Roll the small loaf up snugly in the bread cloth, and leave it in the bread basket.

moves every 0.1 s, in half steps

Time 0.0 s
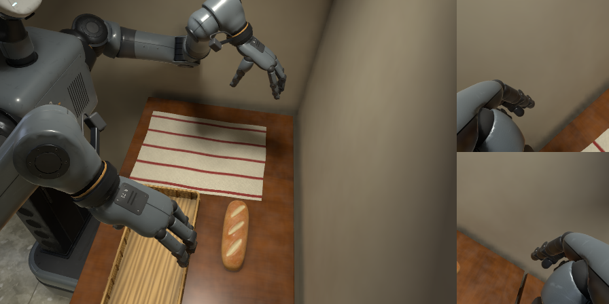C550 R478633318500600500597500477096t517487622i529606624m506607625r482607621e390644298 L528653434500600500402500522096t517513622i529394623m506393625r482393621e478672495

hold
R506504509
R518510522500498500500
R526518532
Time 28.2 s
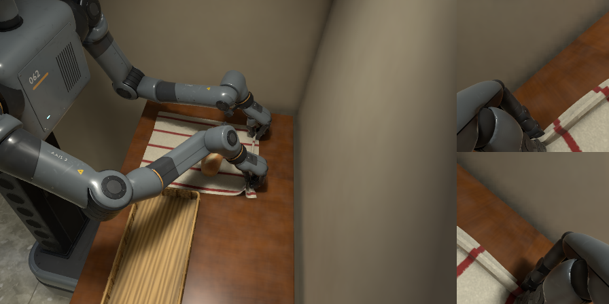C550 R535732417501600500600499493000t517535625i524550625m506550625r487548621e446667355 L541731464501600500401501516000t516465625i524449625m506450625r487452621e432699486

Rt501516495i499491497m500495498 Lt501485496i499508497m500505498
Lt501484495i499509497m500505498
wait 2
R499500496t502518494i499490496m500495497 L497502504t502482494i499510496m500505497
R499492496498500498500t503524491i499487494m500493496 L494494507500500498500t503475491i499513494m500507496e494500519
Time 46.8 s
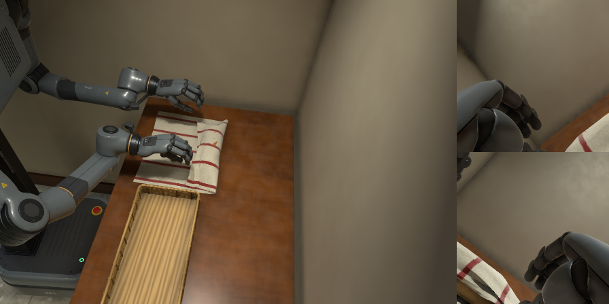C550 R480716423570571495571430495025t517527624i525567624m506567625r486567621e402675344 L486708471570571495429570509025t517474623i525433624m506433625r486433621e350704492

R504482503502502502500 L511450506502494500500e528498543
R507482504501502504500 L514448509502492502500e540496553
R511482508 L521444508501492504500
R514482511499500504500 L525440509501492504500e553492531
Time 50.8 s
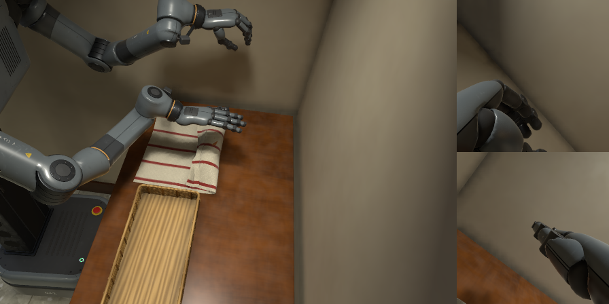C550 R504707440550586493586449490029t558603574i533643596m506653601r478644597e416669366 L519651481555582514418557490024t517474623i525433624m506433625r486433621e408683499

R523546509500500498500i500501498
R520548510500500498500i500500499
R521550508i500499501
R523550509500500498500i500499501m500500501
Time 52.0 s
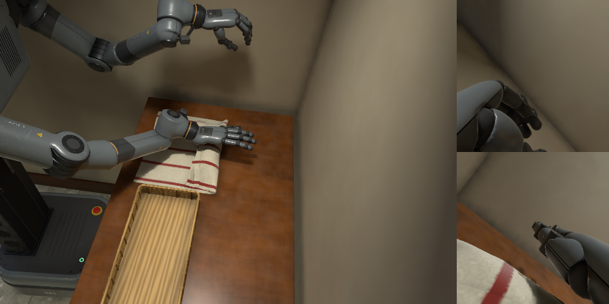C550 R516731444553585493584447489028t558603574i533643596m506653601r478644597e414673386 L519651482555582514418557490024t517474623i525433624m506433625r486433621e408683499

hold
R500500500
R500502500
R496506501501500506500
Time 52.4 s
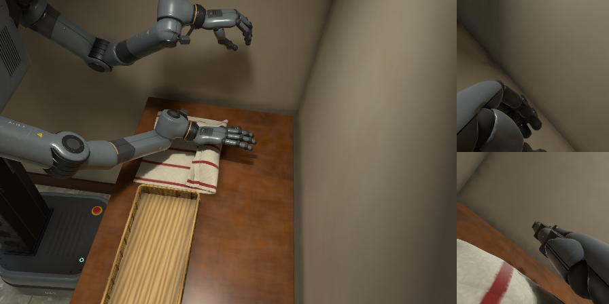C550 R516731444553585493584447489028t558603574i533643596m506653601r478644597e414673386 L519651482555582514418557490024t517474623i525433624m506433625r486433621e408683499

R493512503502498513500
R489516502501498515500
R488518500503500517500
R488516500503500517500
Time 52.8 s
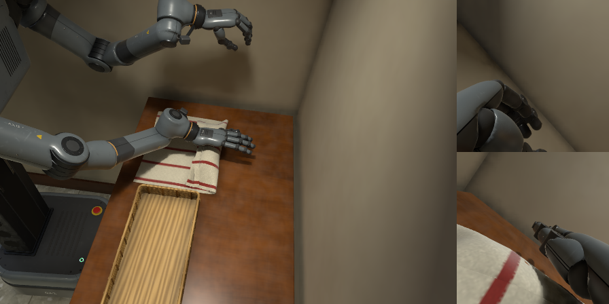C550 R514735445542591495590458489028t558603574i533643596m506653601r478644597e413673386 L519651482555582514418557490024t517474623i525433624m506433625r486433621e408683499

R490512500501500515500
R492508500500500508500
hold
R500500500
hold
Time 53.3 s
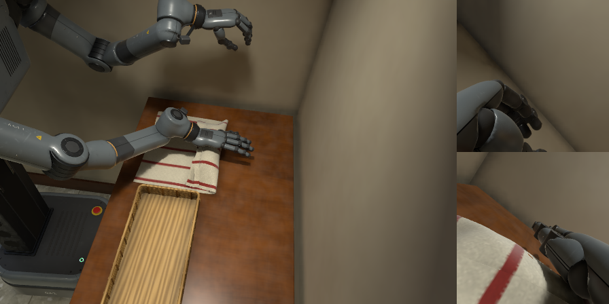C550 R512736445538593495592462489028t558603574i533643596m506653601r478644597e413674386 L519651482555582514418557490024t517474623i525433624m506433625r486433621e408683499

hold
R500500500
R498504500
R498506500
R500506500
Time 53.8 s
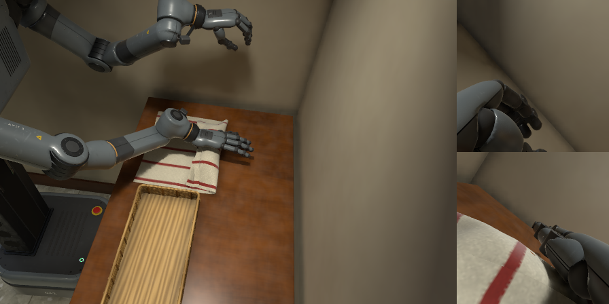C550 R512737445538593496592462489028t558603574i533643596m506653601r478644597e413674386 L519651482555582514418557490024t517474623i525433624m506433625r486433621e408683499

R500504498
R500504498
R500508498
R500500500
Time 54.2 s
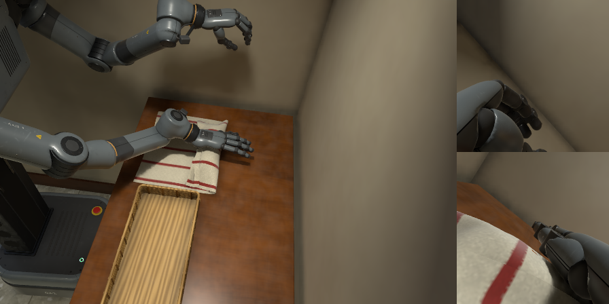C550 R512737445537593496592462489028t558603574i533643596m506653601r478644597e413674387 L518651482556582514418557490024t517474623i525433624m506433625r486433621e408683499

hold
hold
hold
hold
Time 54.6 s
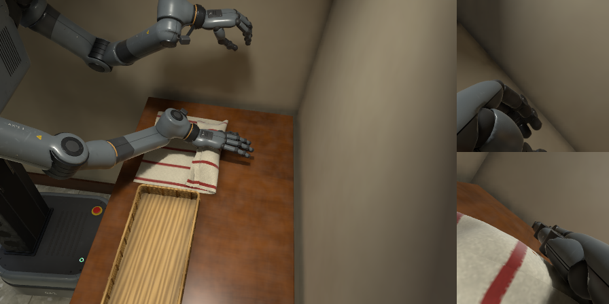C550 R512737445537593496592462489028t558603574i533643596m506653601r478644597e413674386 L519651482555582514418557490024t517474623i525433624m506433625r486433621e408683499

hold
hold
R496500499
R490500500
R485500501
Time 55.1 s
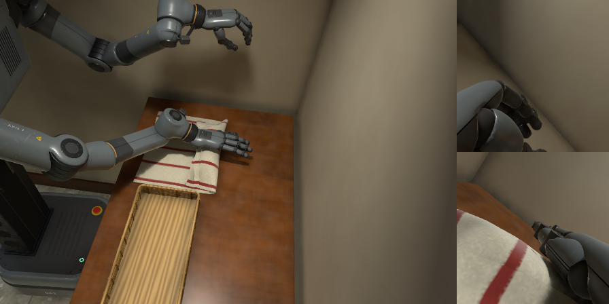C550 R511737445537593495592462489028t558603574i533643596m506653601r478644597e413674385 L519651482555582514418557490024t517474623i525433624m506433625r486433621e408683499

R485500503
R485500503
R485500501
R485500501t501500501
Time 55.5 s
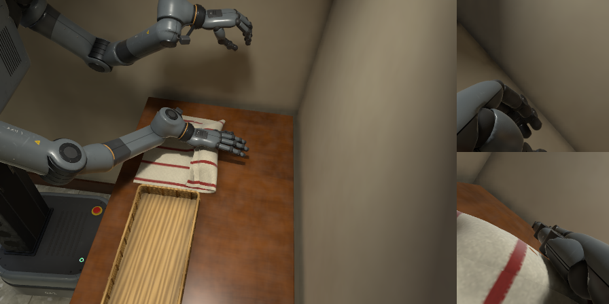C550 R508737445537593496592462489028t558603574i533643596m506653601r478644597e412675383 L519651482555582514418557490024t517474623i525433624m506433625r486433621e408683499

R487500502
R487500502
R485498501t501500500
R485500503t501500500
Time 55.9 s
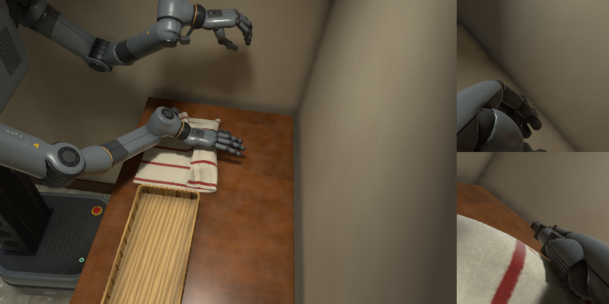C550 R505737445538593496592462489029t560602574i533643596m506653601r478644597e411676381 L519651482555582514418557490024t517474623i525433624m506433625r486433621e408683499

R485500501
R487500502
R487500502t499500500
R485500501t498501500
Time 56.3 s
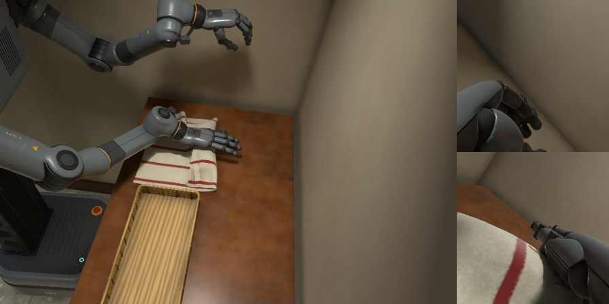C550 R502737446537593496592462489029t559603574i533643596m506653601r478644597e411677380 L519651482555582514418557490024t517474623i525433624m506433625r486433621e408683499

R485500501
R485500503
R487500502
R487500502t500500499
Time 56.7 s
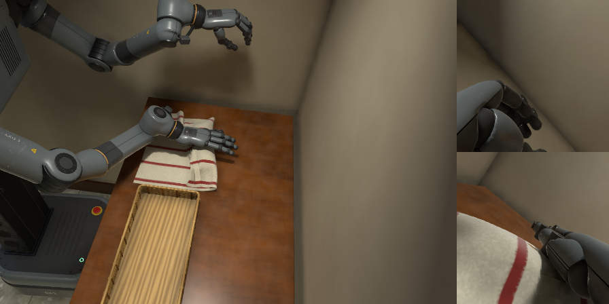C550 R499737446538593496592462489028t558603574i533643596m506653601r478644597e410678378 L519651482555582514418557490024t517474623i525433624m506433625r486433621e408683499

R485500501
R485500501t499500500
R485498501
R487500502
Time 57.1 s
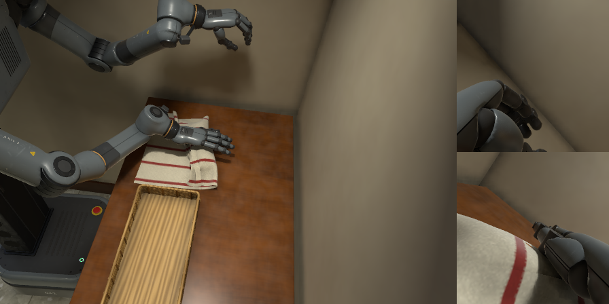C550 R496737446538593496592462489028t557603574i533643596m506653601r478644597e409679377 L519651482555582514418557490024t517474623i525433624m506433625r486433621e408683499

R487500502
Rt501500500
hold
hold
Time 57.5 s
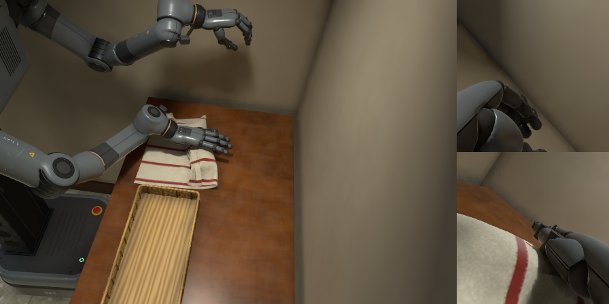C550 R495737447538593496592462489028t558603574i533643596m506653601r478644597e408680376 L519651482555582514418557490024t517474623i525433624m506433625r486433621e408683499

hold
hold
R498500500
hold
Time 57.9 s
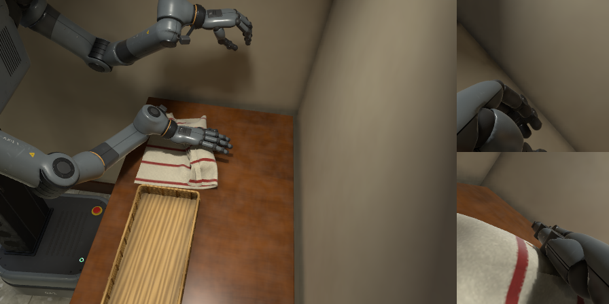C550 R495737447538593495592462489028t558603574i533643596m506653601r478644597e408680376 L519651482555582514418557490024t517474623i525433624m506433625r486433621e408683499

hold
hold
R500482500
R502464502
R502452502
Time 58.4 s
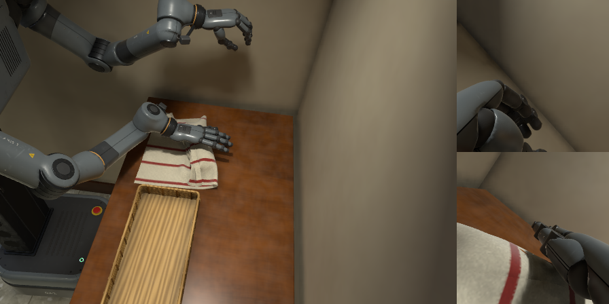C550 R495734447538593496592462489028t558603574i533643596m506653601r478644597e409679375 L519651482555582514418557490024t517474623i525433624m506433625r486433621e408683499

R502450500
R500450500
R499450496e511486484
R496448489500500502500
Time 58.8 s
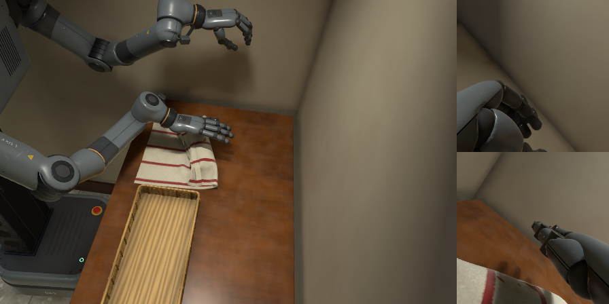C550 R495722447538593496592462489028t558603574i533643596m506653601r478644597e410677372 L519651482555582514418557490024t517474623i525433624m506433625r486433621e408683499

R494446480
R488444471501500504500
R480444459500500508500
R476442448500500510500e495486444
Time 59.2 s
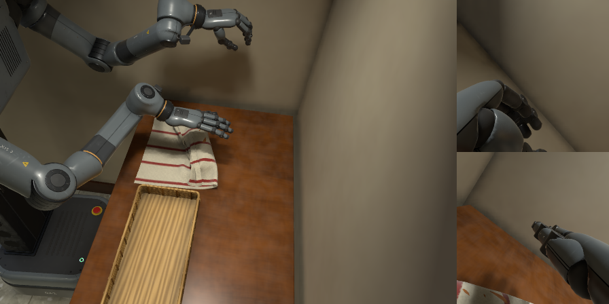C550 R492710440534594496593465489028t558603574i533643596m506653601r478644597e410676364 L519651482555582514418557490024t517474623i525433624m506433625r486433621e408683499

R474446439500500510500
R471454433500500510500
R469464430500500510500
R471474433500502510500e478490440
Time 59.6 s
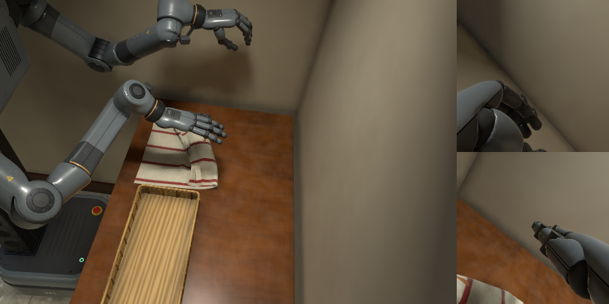C550 R485700426528596497595472489028t558603574i533643596m506653601r478644597e407673350 L519651482555582514418557490024t517474623i525433624m506433625r486433621e408683499

R472480435500502508500
R472484437500500508500
R472484437500500508500
R472486435500500508500
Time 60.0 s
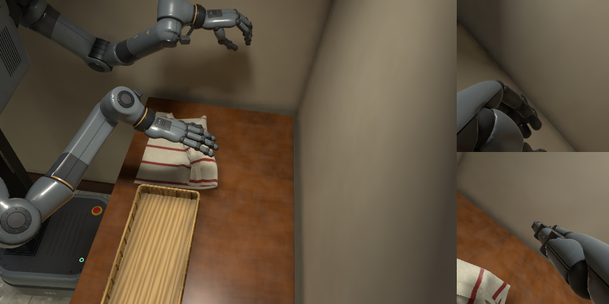C550 R479696413522597498597478488028t558603574i533643596m506653601r478644597e400671338 L519651482555582514418557490024t517474623i525433624m506433625r486433621e408683499

R472488435500500508500e466480446
R474490436500500508500
R474490436500500508500
R472492437500500508500
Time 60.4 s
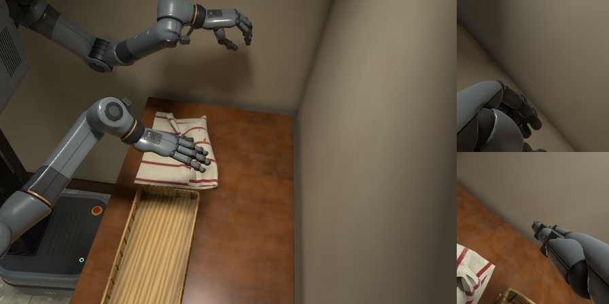C550 R473694399517599498598483489028t558603574i533643596m506653601r478644597e392667327 L519651482555582514418557490024t517474623i525433624m506433625r486433621e408683499

R473494441499502506500
R475494444499502506500
R477496444501500506500e455466460
R478498447
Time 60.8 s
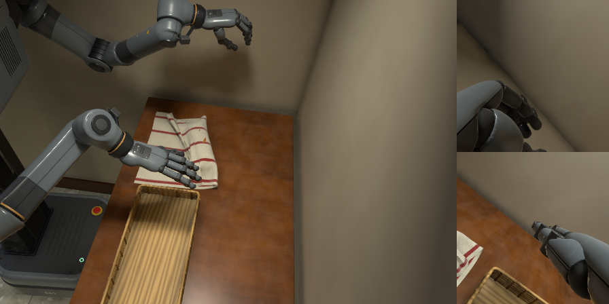C550 R468693386512599498599488488028t558603574i533643596m506653601r478644597e382662318 L519651482555582514418557490024t517474623i525433624m506433625r486433621e408683499

R480498449501500504500
R481500453501500506500
R485500462
R490500478
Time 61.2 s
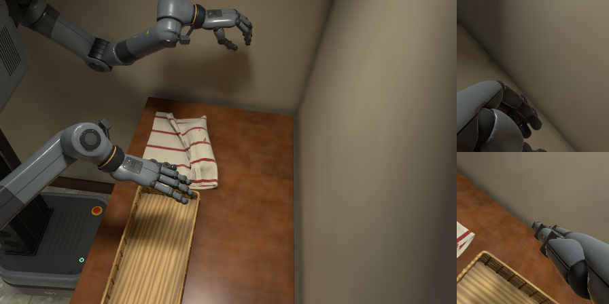C550 R463693376509600499599491489028t558603574i533643596m506653601r478644597e373655312 L519651481555582514418557490024t517474623i525433624m506433625r486433621e408683499

hold
hold
hold
hold
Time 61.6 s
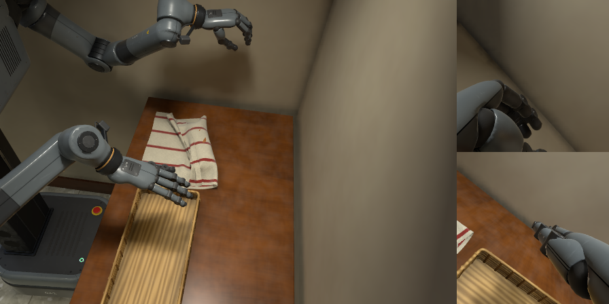C550 R463693375509600499599491488028t558603574i533643596m506653601r478644597e372655311 L519651482555582514418557490024t517474623i525433624m506433625r486433621e408683499

hold
hold
R500498498
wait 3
L500508498497500504500
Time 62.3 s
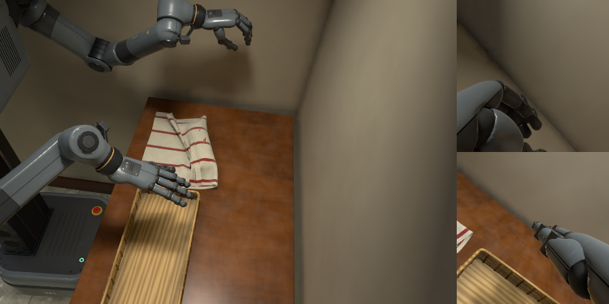C550 R463692375509600499599491488028t558603574i533643596m506653601r478644597e372655311 L519651482555582514418557490024t517474623i525433624m506433625r486433621e408683499

L501544484486500518500
L501602457469498543500e507500475
R500500500 L485656423455496568500e509496465
L458682395449496588500e510494453
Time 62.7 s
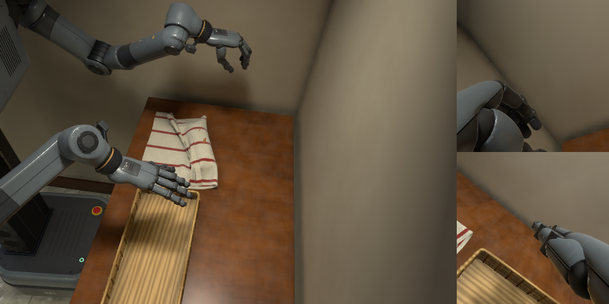C550 R463692375509600499599491488028t558603574i533643596m506653601r478644597e372655311 L517672472528596496406527479024t517474623i525433624m506433625r486433621e409683494

L428668383452496594500e509492447
L412634390463496588500e510492451
L423584417476498567500
L454540456488500538500e504494480
